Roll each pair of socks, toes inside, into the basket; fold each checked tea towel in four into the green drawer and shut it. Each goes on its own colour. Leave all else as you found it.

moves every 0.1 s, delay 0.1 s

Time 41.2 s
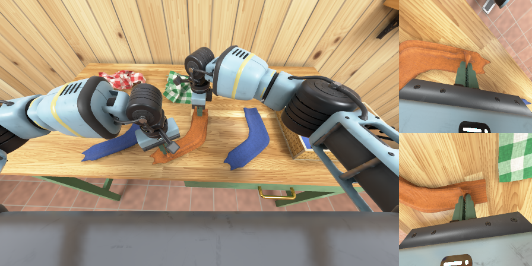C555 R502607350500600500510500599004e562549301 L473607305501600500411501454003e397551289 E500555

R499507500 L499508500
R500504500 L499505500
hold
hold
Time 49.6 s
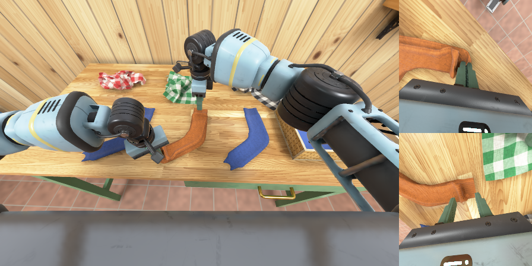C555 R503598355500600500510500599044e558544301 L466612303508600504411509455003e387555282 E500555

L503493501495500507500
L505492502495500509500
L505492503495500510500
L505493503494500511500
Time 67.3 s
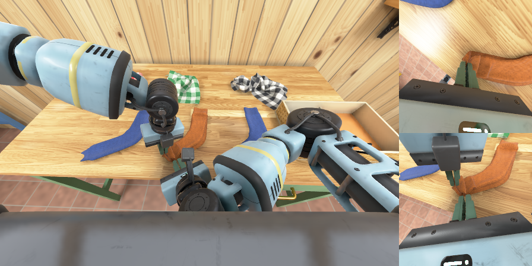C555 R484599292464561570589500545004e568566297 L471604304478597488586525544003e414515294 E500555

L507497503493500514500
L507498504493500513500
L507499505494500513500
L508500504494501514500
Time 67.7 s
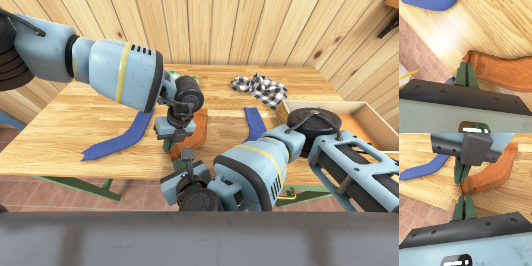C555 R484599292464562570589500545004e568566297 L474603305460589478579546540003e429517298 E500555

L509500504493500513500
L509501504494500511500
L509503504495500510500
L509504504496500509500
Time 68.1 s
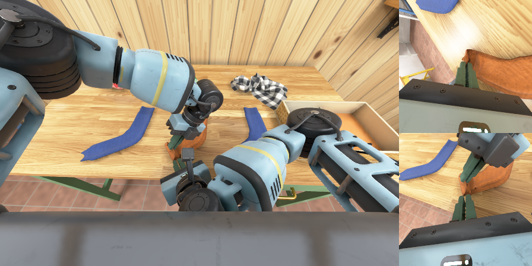C555 R484599292464562570589500545004e568566297 L478603307444578470569563535003e444522300 E500555

L507504503497500508500
L504503502498501505500
hold
L500500500500500500500
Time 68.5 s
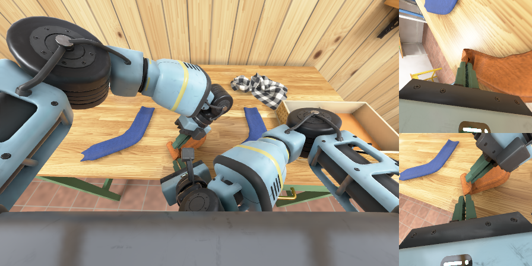C555 R484599292464562570589500545004e568566297 L480604308437570468563571532003e453528299 E500555

hold
R500500501
R499501506e502495502 L501501501
R497502511e503490503 L503501502
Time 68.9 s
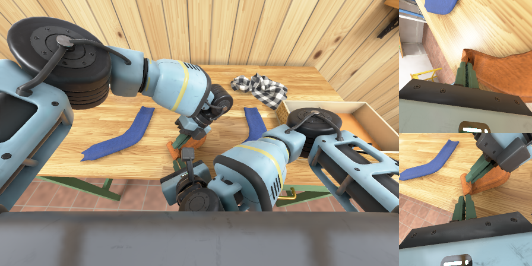C555 R484599292464562570589500545004e568566297 L480604308437570467563571532003e453528300 E500555

R497503513e503487503 L503500502
R497502513e503487504 L503500502
R496502514e502487504 L502500502
R496502514500500500495e502488503 L503500502
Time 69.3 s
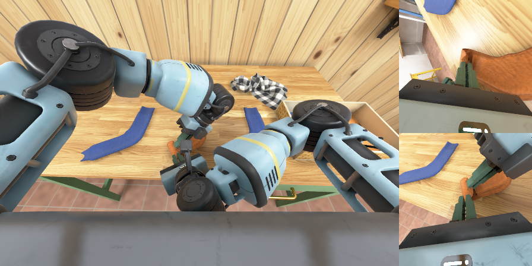C555 R483600298464562570589500545004e569561299 L482604309437570467563571532003e455529299 E500555

R496501514e502491502 L503499502
R496502513 L503500501501500500500
R497501508
L500499501
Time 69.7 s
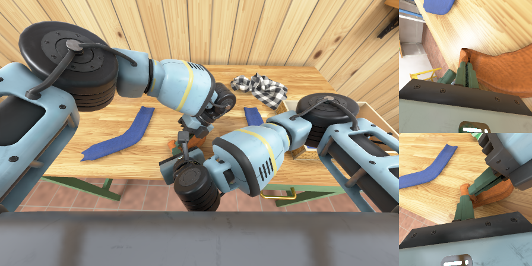C555 R481600304464561570589500545000e569557299 L483604310437571468563571532003e456529299 E500555

R500500500500499500500
hold
hold
hold
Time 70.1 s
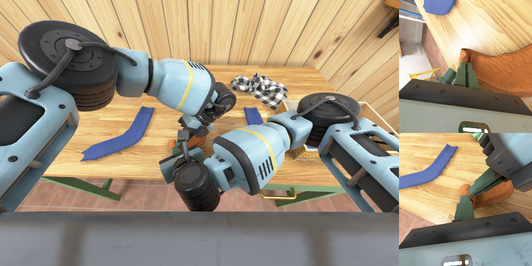C555 R481600304464561570589500546000e570557300 L483604310437571468563571532003e456529299 E500555

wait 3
R499502499
R499504498
R500505499
R501505500
R501505499
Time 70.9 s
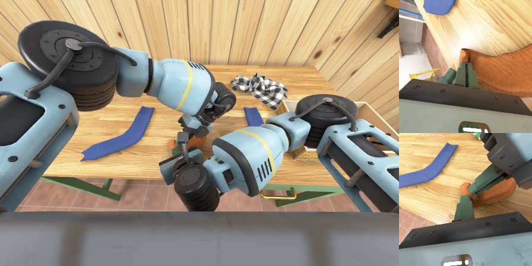C555 R481602303464561570589500546000e569558299 L483604310437571468563571532003e456529299 E500555

R500505499
R500505499
R500505499
R500505500
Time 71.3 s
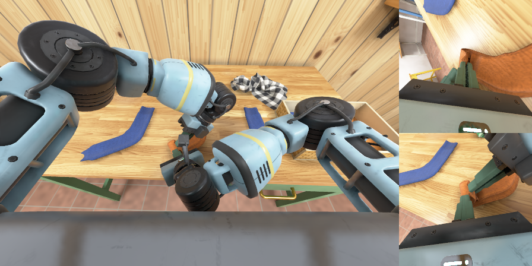C555 R481604303464561570589500546000e569560299 L483604310437571468563571532003e456529299 E500555

R500505500
R501504500
R501504500
R500505500
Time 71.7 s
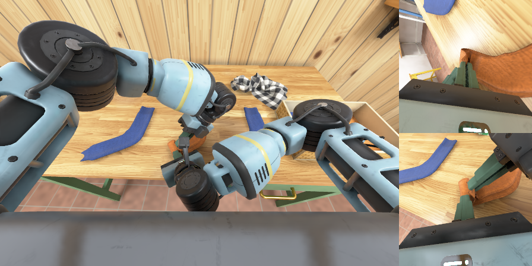C555 R481606303464561570589500546000e570561299 L483604310437571468563571532003e456529299 E500555

R500504500
hold
R500501499499501500500
hold
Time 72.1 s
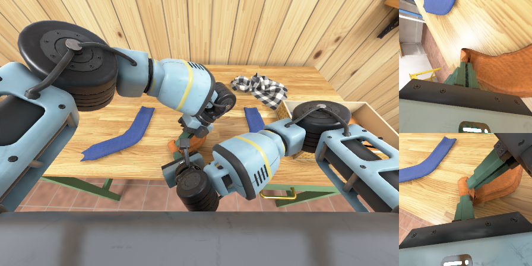C555 R481607303464561570589500546000e570562298 L483604310437571468563571532003e456529299 E500555

R499501500
hold
R500501500
L500500500500500500504
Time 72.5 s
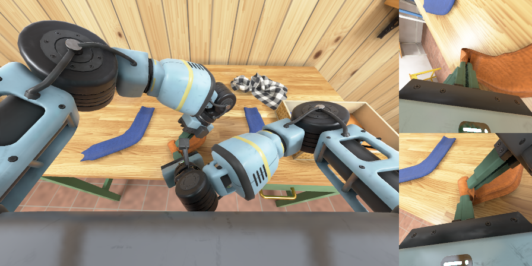C555 R481607303464562570589500545000e569562298 L483604310437571468563571532003e456529299 E500555

hold
L500500500499500500506
L501499500
L501498500
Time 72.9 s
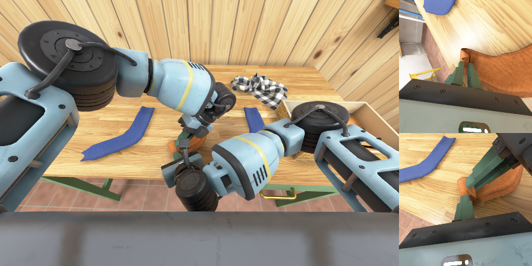C555 R481607303464562570589500545000e569562298 L483604310437571468563571532011e456529299 E500555

L502496501
L503495502
L504494502
L503493502501499499507
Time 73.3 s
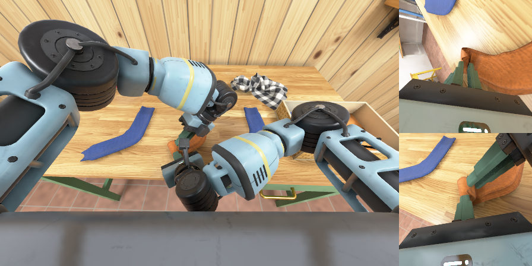C555 R481607303464562570589500545000e569562298 L484603311437571467563571532011e456529299 E500555

L502494502503499495500
L500496501505500490505
L497497500507500487500e473479500
L495497499508500485506
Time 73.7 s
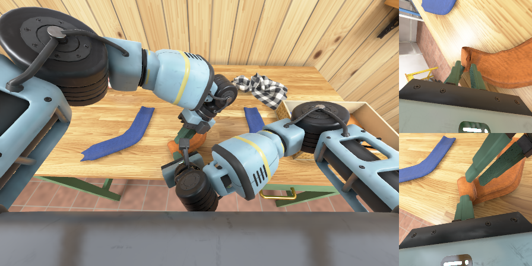C555 R481607303464562570589500545000e569562298 L485600311443576470568564535023e453525299 E500555

L495498499508500485500
L495498500507500484506
L495497500507500484500
L495497499508500485505
